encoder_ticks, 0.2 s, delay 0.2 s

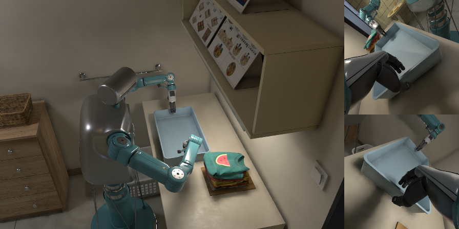R joints 77 40 -79 104 92 -58 -32, 450 -74 73, 0 0 -100, 1 100 0, 40, tips 15 19 124, 21 74 125, 4 74 125. L joints 49 63 -34 78 105 -92 -85, 456 407 74, 0 0 -100, 1 100 0, 40, tips 15 -19 124, 21 -74 125, 4 -75 125. Torso joints 264. Base. Camera 132 -1375 1378, 14 79 -60, 98 -20 -3
2926,2505,1148,3234,3092,1388,1679,40,15,19,124,21,74,125,4,74,125,2602,2765,1665,2937,3241,1007,1077,40,15,-19,124,21,-74,125,4,-75,125,264,0,0,2048

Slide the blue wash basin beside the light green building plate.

2960,2520,1169,3275,3102,1359,1729,46,15,16,124,21,77,125,4,77,125,2619,2792,1685,2979,3262,985,1128,46,15,-16,124,21,-78,125,4,-78,125,264,0,0,2048
